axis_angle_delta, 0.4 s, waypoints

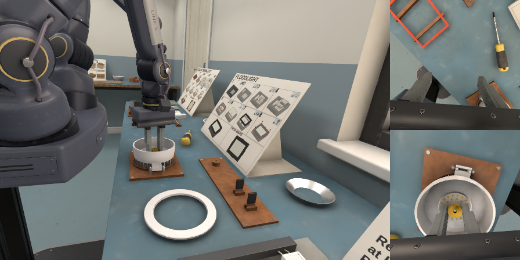R 317 -63 46, 0 0 -100, -96 -29 0, 24. L 330 210 196, 0 0 -100, 73 -68 0, 80. Base. Camera 263 -646 293, 27 91 -31, 96 -27 6

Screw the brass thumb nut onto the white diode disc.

right position: 0.0 0.1 -0.1; rotation: -0.05 0.23 0.97 0.2; gripper: 3.9
left position: 0.0 0.0 0.0
